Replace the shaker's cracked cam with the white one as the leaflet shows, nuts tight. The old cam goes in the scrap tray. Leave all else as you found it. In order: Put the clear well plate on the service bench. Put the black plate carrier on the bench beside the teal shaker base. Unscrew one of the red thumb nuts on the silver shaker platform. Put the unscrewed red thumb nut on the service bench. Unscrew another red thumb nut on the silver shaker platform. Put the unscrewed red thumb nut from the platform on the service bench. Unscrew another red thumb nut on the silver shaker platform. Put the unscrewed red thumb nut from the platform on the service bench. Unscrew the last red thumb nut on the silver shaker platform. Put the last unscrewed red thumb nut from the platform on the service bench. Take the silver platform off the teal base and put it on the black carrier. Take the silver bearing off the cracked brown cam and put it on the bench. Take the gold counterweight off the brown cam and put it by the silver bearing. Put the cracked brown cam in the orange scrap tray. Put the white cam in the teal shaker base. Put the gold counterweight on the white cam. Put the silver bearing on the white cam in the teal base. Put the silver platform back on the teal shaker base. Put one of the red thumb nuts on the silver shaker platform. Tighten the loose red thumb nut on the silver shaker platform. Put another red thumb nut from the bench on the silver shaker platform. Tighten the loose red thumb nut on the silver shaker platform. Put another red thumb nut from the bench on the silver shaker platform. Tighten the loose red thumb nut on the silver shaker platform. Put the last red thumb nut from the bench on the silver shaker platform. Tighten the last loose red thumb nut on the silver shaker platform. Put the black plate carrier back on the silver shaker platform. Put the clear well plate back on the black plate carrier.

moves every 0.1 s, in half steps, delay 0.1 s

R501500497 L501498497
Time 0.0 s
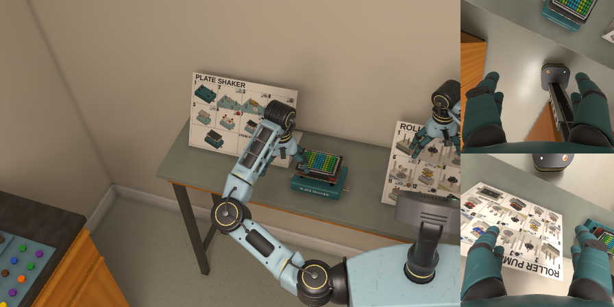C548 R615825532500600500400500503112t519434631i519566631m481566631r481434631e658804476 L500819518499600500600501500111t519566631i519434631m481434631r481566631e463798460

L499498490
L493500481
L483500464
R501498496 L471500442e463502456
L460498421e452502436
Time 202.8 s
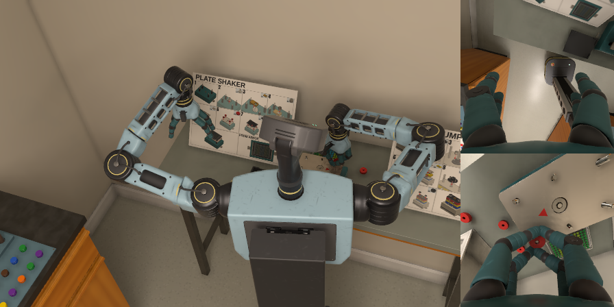C548 R547877572500600501434500575000t519499628i519507631m481500627r481493632e606811523 L427819564499600500599501488111t519566631i519434631m481434631r481566631e383799512

R501498497500526500500t500489503i500504499m500512504r500496498e495496504
R501498497500546500500t500487504i500507501m500514504r500495499
R501498497500580500500t499488504i500509502m500512504
R501500497500612500500i500508501m500509502
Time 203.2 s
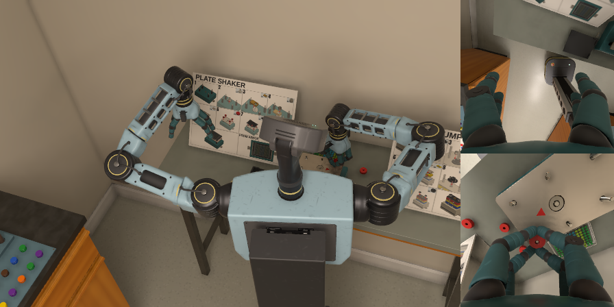C548 R547877572500600500448500586005t519489630i519509630m481509630r481489631e605811523 L427819564499600500599501488111t519566631i519434631m481434631r481566631e383800512

R501500497500634500500t500499500i500503500m500504501
R501500497500642500500i500501500m500501500e500500500
R501500497500644500500
R501500497500644500500
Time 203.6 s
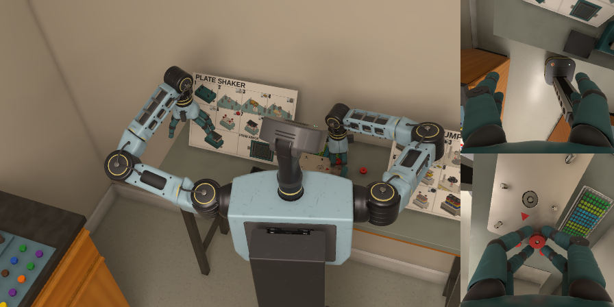C548 R548877571501600500511500599012t519486631i519514631m481514631r481487631e605811523 L427819564499600500599501488111t519566631i519434631m481434631r481566631e383800512

R501500497502644499500
R501498497502644499500
R504498498502644499500
R504498498500644500500e500500500
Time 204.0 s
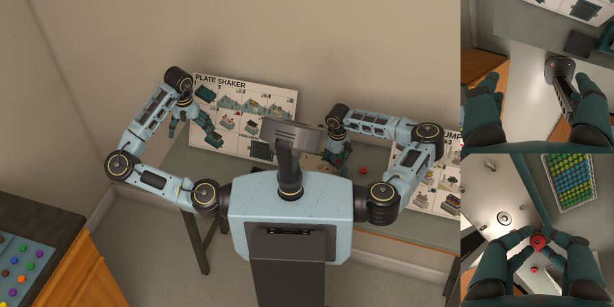C548 R548877571501600500582499557012t519487631i519514631m481514631r481487631e605812523 L427819564499600500599501488111t519566631i519434631m481434631r481566631e383800512

R503500496500644500500
R501500497500644500500
R501500497502644499500
R501498497502646499500
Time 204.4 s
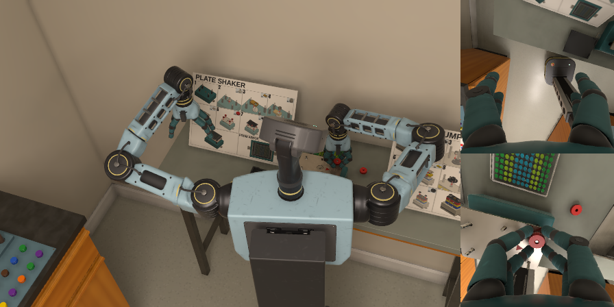C548 R548877570500600499597499477012t519487631i519514631m481514631r481487631e606812523 L427819564499600500599501488111t519566631i519434631m481434631r481566631e383800512

R501498497500646500500
R501500497500644500500e500500500
R501500497500644500500
R501498497500644500500
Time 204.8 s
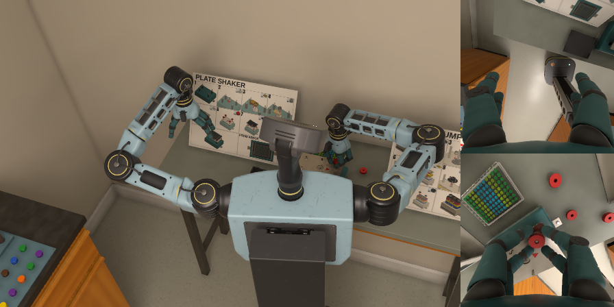C548 R547877570500600499537499407012t519487631i519514631m481514631r481487631e606813523 L427819564499600500599501488111t519566631i519434631m481434631r481566631e383800512

R501498497500644500500
R501500497500644500500
R501500497500644500500
R501500497500644500500
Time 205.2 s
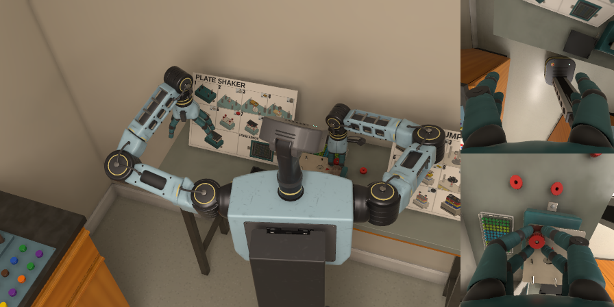C548 R546877570500600500455500411012t519487631i519514631m481514631r481487631e606814523 L427819564499600500599501488111t519566631i519434631m481434631r481566631e383800512

R501498497500644500500e500500500
R501498497500644500500
R502498499500644500500
R501500497500638500500
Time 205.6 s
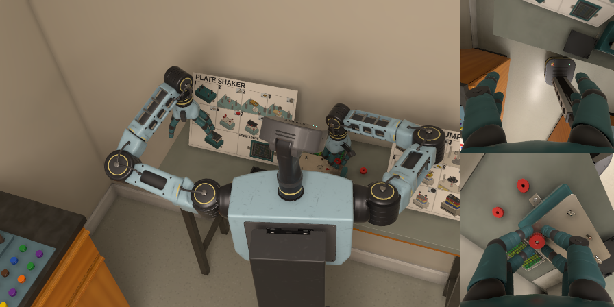C548 R546877571500600500403500475012t519487631i519514631m481514631r481487631e606814522 L427819564499600500599501488111t519566631i519434631m481434631r481566631e383800512

R501500497500598500500
R501500497500552500500
hold
hold
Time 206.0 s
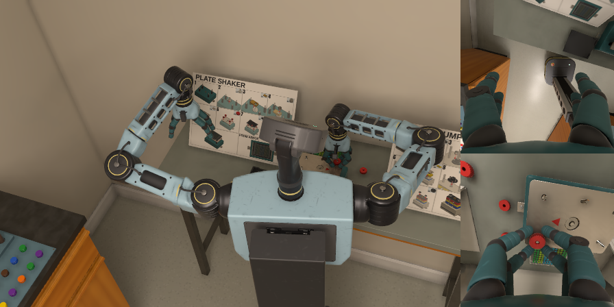C548 R547877571500600500404500527012t519487631i519514631m481514631r481487631e606815522 L427819564499600500599501488111t519566631i519434631m481434631r481566631e383800512

hold
Rt500504500i500495500m500496500r500506500
hold
R502498499500498500500t500504500i500495500m500496500r500506500
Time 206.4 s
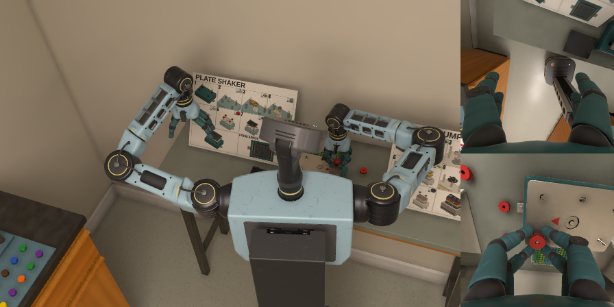C548 R547877571500600500404500528008t519488631i519512631m481513631r481489631e606815522 L427819564499600500599501488111t519566631i519434631m481434631r481566631e383800512

Rt500504500i500495500m500496500r500506499
R502498499500496500500t500504500i500495500m500496500
R501498497501492502500t500504500i500495500m500495500
R501498497501480502500t500504500m500495500
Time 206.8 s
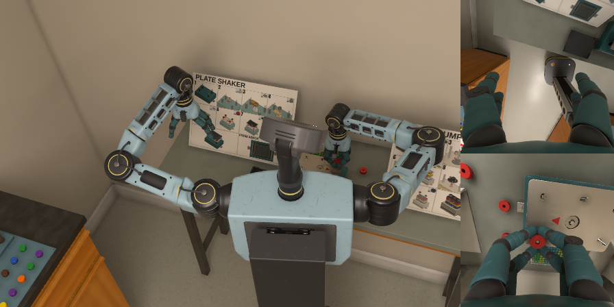C548 R547877572500600500404500526000t519493631i519507632m481508631r481494631e606815522 L427819564499600500599501488111t519566631i519434631m481434631r481566631e383800512

R501500497500462500500t500514492i500478487m500479488r500522487
R501500497500426500500t500529480i500459465m500460467r500541466
R501500497500392500500t500536468i500451444m500453446r500548445
R501498497500368500500t499535470i500452445m500454448r500547446e497490504
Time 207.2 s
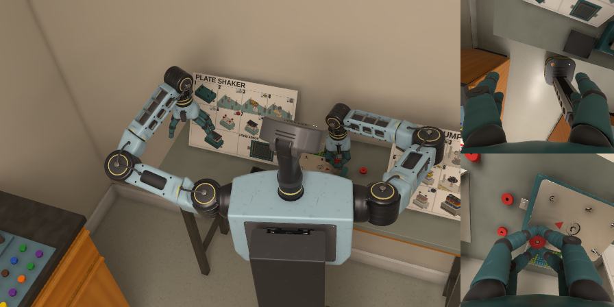C548 R547877572500600500400500499000t519496630i519505631m481504630r481498630e606815522 L427819564499600500599501488111t519566631i519434631m481434631r481566631e383800512

R501498497500358500500m500456450r500545448
R501498497502354499500t499533472
R501498497500354500500
R501498497500354500500
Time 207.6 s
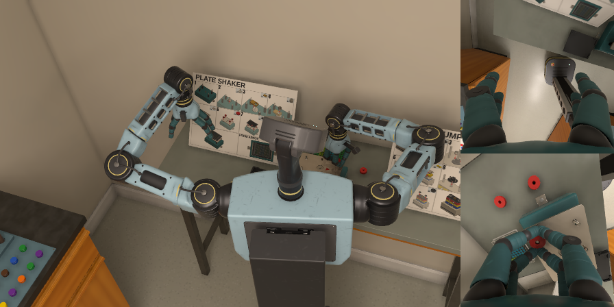C548 R546877571500600500441500419000t519497629i519505631m481504630r481497630e606814523 L427819564499600500599501488111t519566631i519434631m481434631r481566631e383800512

R501498497500354500500
R501498497501354502500r500546447
R501498497501354502500t500530474i500454446m500457451e497488504
R501498497500354500500r500546445
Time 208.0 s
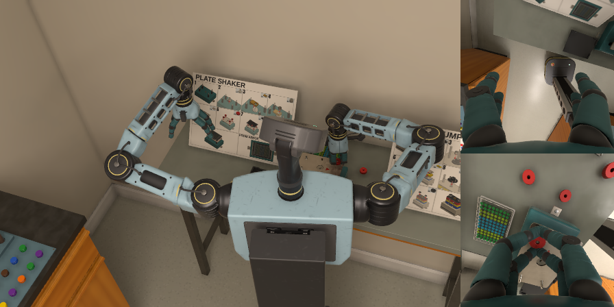C548 R547877570499600499522499403000t519500627i519505631m481502629r481496631e606813523 L427819564499600500599501488111t519566631i519434631m481434631r481566631e383800512

R501498497502354499500m500458452
R501498497500354500500i500453445
R501498497500354500500
R501498497500356500500
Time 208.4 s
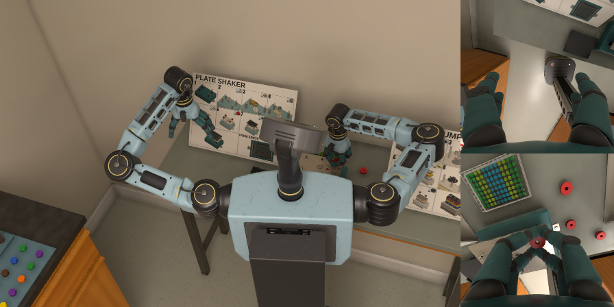C548 R547877570500600499583499444000t519500627i519505632m481502629r481496632e606812523 L427819564499600500599501488111t519566631i519434631m481434631r481566631e383800512

R501500497501356502500i500452444
R501500497501354502500
R501500497500354500500
R502500499500354500500t499529476e495490504
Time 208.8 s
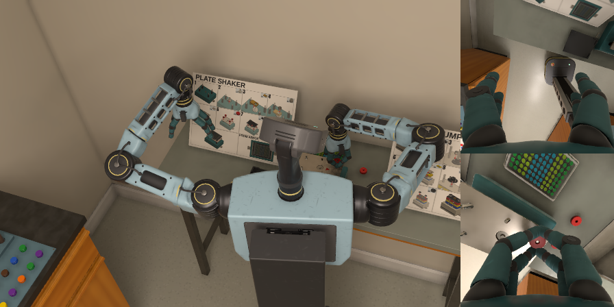C548 R548877570500600500597500525000t519500627i519506632m481502629r481495632e606812523 L427819564499600500599501488111t519566631i519434631m481434631r481566631e383800512

R502500499500354500500r500548443
R502500499500354500500i500451443
R501498497500354500500
R501498497500354500500
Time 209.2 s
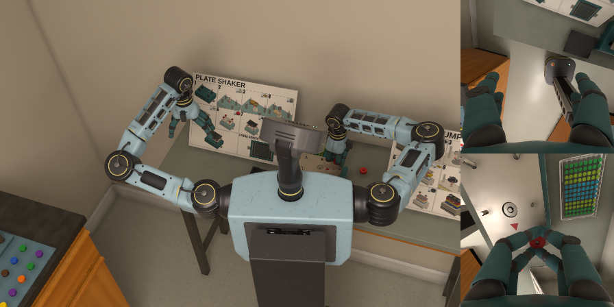C548 R548877571501600500544500590000t519500627i519506632m481502629r481494632e605811523 L427819564499600500599501488111t519566631i519434631m481434631r481566631e383800512

R501498497500354500500
R501500497500356500500
R501500497500364500500
R501500497500402500500
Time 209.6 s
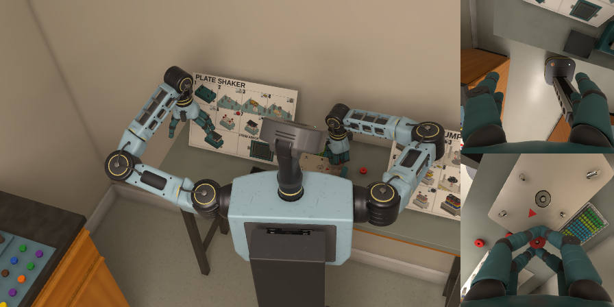C548 R547877572500600501453499588000t519500627i519506632m481502629r481494632e606811523 L427819564499600500599501488111t519566631i519434631m481434631r481566631e383800512

hold
R502498499500482500500
hold
Rt499528478i500452447m500459456r500548447
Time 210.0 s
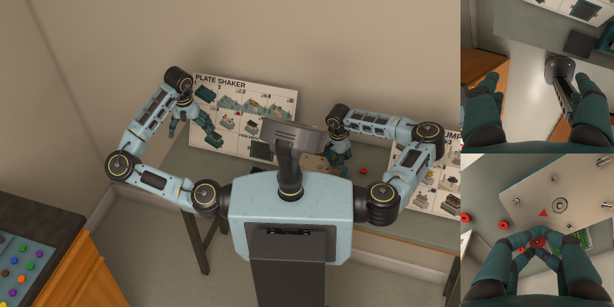C548 R547877572500600501434500575000t519500627i519506632m481502629r481494632e606811523 L427819564499600500599501488111t519566631i519434631m481434631r481566631e383800512

Rt499524483i500455457m500462465r500544457
Rt499520486i500459463m500466470r500541463
Rt499503497i500479484m500486489r500521484
Rt500481503i500508497m500514501r500491497
Rt500474504i500520499m500525502r500479499
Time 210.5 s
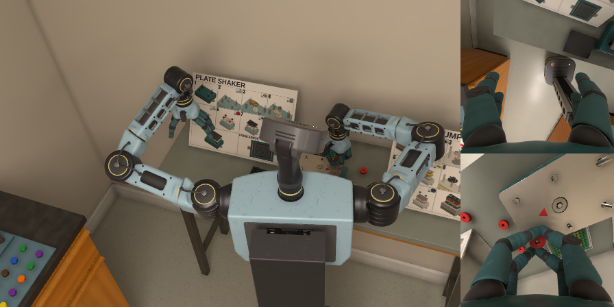C548 R547877572500600501434500575000t519498627i519507632m481501627r481495631e605811523 L427819564499600500599501488111t519566631i519434631m481434631r481566631e383800512

Rm500525504
Rt500486502r500482501
Rt500495501r500493500
hold
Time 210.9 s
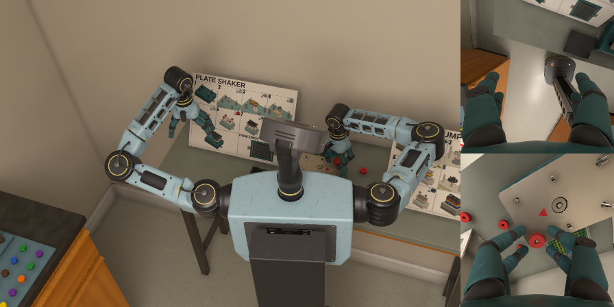C548 R547877572500600501434500575034t519474631i519524631m481524631r481475631e605811523 L427819564499600500599501488111t519566631i519434631m481434631r481566631e383800512

hold
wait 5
R507498501500506500500
R516498506500516500500
R523498511500522500500
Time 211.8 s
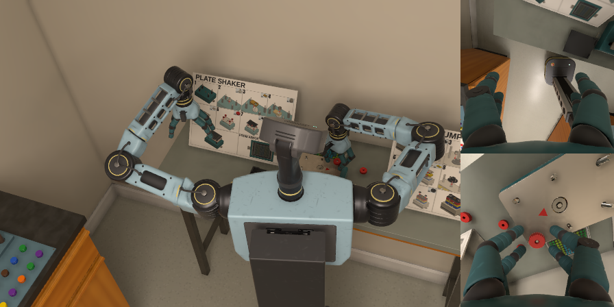C548 R548877572500600501435500576039t519472632i519527631m481527631r481473631e606811523 L427819564499600500599501488111t519566631i519434631m481434631r481566631e383800512

R523500511500524500500
R518500509500518500500
hold
R504500500
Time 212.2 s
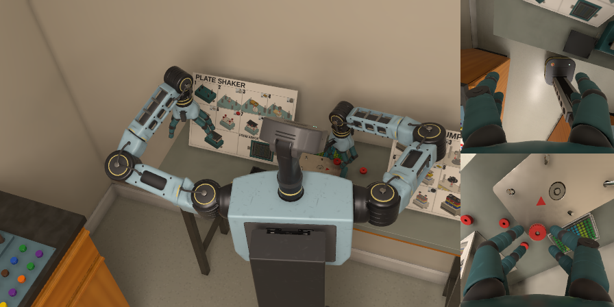C548 R551877574500600500445500583039t519472632i519527631m481527631r481473631e606811522 L427819564499600500599501488111t519566631i519434631m481434631r481566631e383800512

hold
hold
Rt500512500i500488500m500488500r500511500
Rr500512500
Rt500504499i500497499m500497500r500503500
